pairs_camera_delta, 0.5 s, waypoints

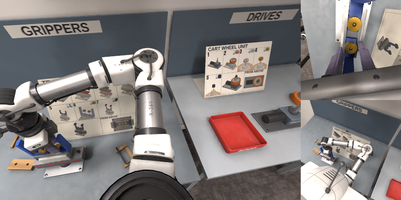R -342 163 488, 0 67 74, -50 -64 59, 31. Base. Camera 624, 0 -68 -74

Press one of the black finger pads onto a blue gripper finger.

position x=-1 y=-39 z=-43 rotation rx=+0.0 ry=+0.0 rz=+0.0 grip=+11 | base forward=+0 left=+0 turn_left=+0.0
